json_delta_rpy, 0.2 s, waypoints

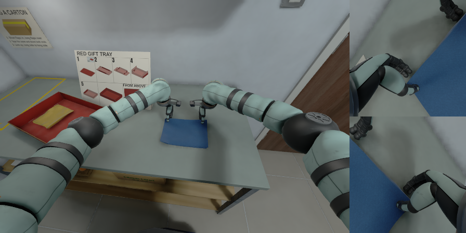R 639 -50 806, -33 0 -94, 94 7 -33, 29, tips 13 19 104, 18 60 105, 3 60 105. L 634 118 805, -33 0 -94, -94 7 33, 29, tips 13 -19 105, 18 -60 105, 4 -60 105. Base. Head 8 36. Camera 180 13 1312, 67 11 -73, 14 -99 -3

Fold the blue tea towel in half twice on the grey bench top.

{"right": {"position": {"x": 2.2, "y": -0.6, "z": 11.0}, "rotation": {"roll": 0.3, "pitch": -1.9, "yaw": 0.0}, "grip": 0.36, "thumb": {"thumb_x": 0.0, "thumb_y": 0.3, "thumb_z": 0.0}, "index": {"index_x": 0.0, "index_y": 0.1, "index_z": 0.0}, "middle": {"middle_x": -0.2, "middle_y": 0.3, "middle_z": -0.1}}, "left": {"position": {"x": 1.9, "y": 0.0, "z": 11.0}, "rotation": {"roll": -0.2, "pitch": -2.0, "yaw": 0.0}, "thumb": {"thumb_x": 0.3, "thumb_y": 0.5, "thumb_z": 0.0}, "index": {"index_x": 0.0, "index_y": 0.2, "index_z": 0.0}, "middle": {"middle_x": 0.4, "middle_y": -0.6, "middle_z": -0.1}}, "base": {"forward": 0.0, "left": -0.1, "turn_left": 0.0}}
